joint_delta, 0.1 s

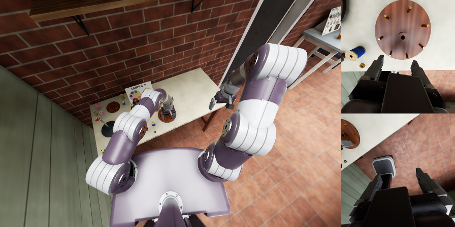R joints 25 16 24 105 0 35 -25, 385 -341 1132, 0 0 -100, 0 -100 0, 94. L joints -27 75 15 57 0 32 35, 494 -34 874, 0 0 -100, 14 -99 0, 76. Torso joints 880. Base. Camera 10 -9 1740, 51 -5 -86, -10 -100 0

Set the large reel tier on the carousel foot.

L499519498486500498501500
